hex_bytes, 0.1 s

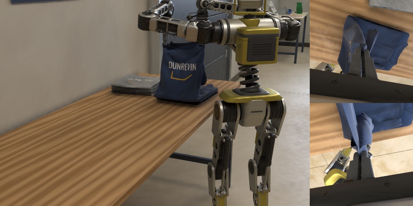R 254 310 2190, -2 100 -3, 42 3 90, 4. L 58 324 2278, -2 100 -3, 43 3 90, 4. Base. Camera 1457, 0 29 96, 100 1 0

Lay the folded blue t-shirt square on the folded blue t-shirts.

80183582980D801800FFF80083982880C7FF801FFF800800800
